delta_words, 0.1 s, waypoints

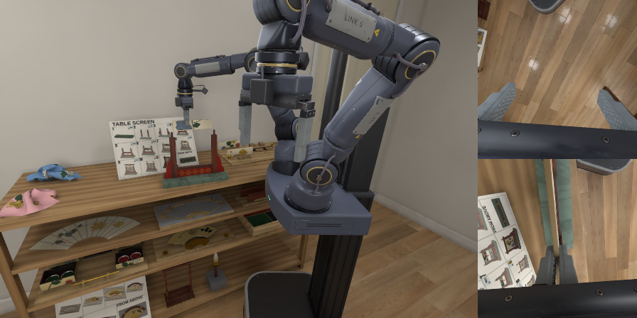R -232 247 1081, 0 100 0, 36 0 -93, 5. L 60 129 406, 0 100 0, 72 0 -69, 110. Base. Camera 544, 1 36 93, 100 -3 0

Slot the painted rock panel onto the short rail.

R down 8 away 2 tipaway 0 close 5 L right 0 tipaway 0 B499500500
